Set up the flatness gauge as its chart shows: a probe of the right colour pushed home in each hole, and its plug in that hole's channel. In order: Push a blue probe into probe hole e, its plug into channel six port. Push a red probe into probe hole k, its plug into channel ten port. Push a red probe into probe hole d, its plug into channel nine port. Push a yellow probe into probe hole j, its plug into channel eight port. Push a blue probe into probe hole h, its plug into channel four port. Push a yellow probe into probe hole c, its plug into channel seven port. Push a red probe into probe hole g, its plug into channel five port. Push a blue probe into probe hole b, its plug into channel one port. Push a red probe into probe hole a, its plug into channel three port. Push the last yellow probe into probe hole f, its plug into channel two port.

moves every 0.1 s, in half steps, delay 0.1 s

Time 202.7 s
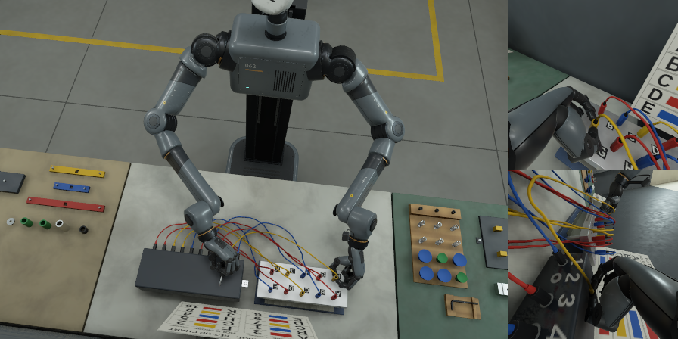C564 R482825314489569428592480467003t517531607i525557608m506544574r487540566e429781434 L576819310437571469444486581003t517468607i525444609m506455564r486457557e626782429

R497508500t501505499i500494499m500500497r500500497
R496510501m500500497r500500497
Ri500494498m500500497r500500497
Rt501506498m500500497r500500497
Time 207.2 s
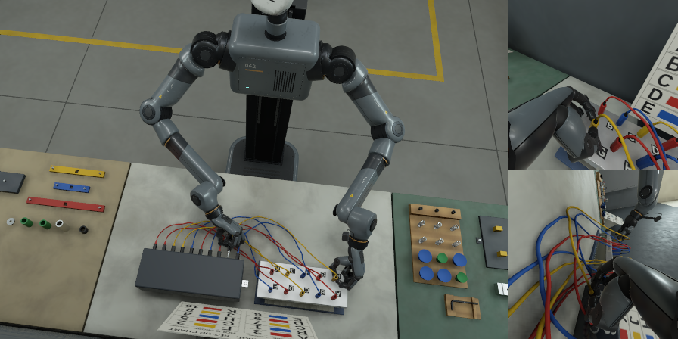C564 R487838339493570429596486477002t517531607i525555609m506545564r487542557e422787450 L576819310437571469444486581003t517468608i525444609m506455564r486457557e626782429

R499500487
R500500489
R499502493
R499502496t501507498i500494497
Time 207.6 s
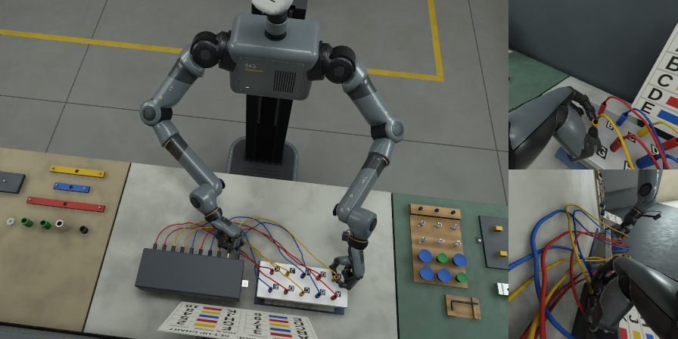C564 R487838336493569428596485477003t517531607i525555609m506545564r487542557e422787448 L576819310437571469444486581003t517468608i525444609m506455564r486457557e626782429

hold
R499502496t501508497i500493496
Rt501509497i499492496r500501499
Ri499491495
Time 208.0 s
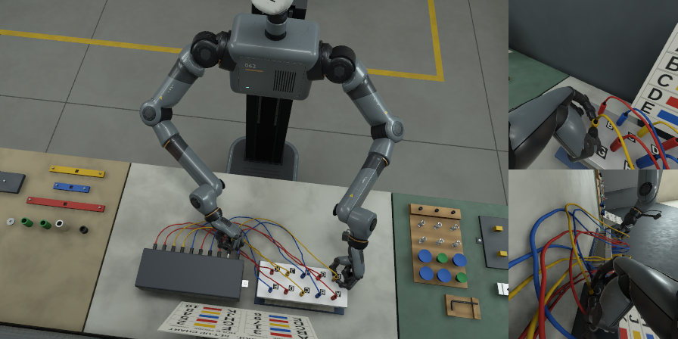C564 R487838336493569428596485477002t517531608i525555609m506545564r487542557e422787448 L576819310437571469444486581003t517468608i525444609m506455564r486457557e626782429

Rt501506498i500496497m500500502r500499502
Rt501500499i501505499m500500506r500497506
Rt500495501i501511500m500498509r500499506
Rt500494501i501511500m500499508r500498507
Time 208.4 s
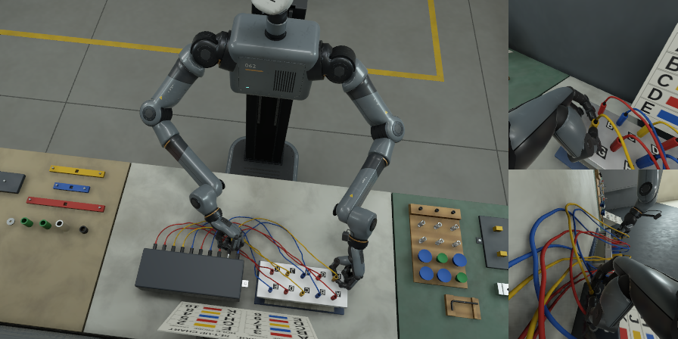C564 R487838336493569428596485477002t517531607i525556609m506545566r487541559e422787448 L576819310437571469444486581003t517468608i525444609m506455564r486457557e626782429

Rt500493502i501511501m500500506r500500505
Rt500494500i501509501
Ri501507501r500500502
hold
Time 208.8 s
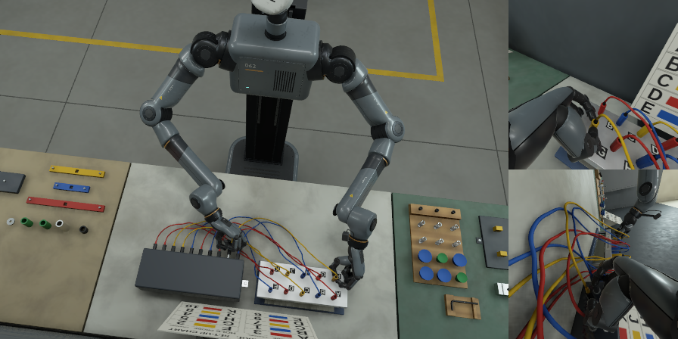C564 R487838336493569428596485477013t517526608i526567608m506544574r487540566e422786448 L576819310437571469444486581002t517468608i525444609m506455564r486457557e626782429

hold
hold
R500498500i500502502
R499490501
R500476506i500501501
